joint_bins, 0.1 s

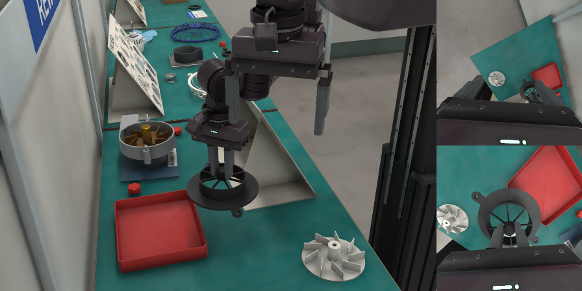R joints 0 7 -46 101 38 -98 141, 358 -31 957, 0 -1 -100, 74 -68 1, 22. L joints 130 62 -124 136 -79 14 -145, 344 238 1208, 0 0 -100, 82 -57 0, 110. Torso joints 946. Base. Camera 562 795 1514, -20 -84 -50, -97 26 -4

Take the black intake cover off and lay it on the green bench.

126 123 121 120 129 135 132 0 128 128 128 128 128 128 128 255 128 128 128 128
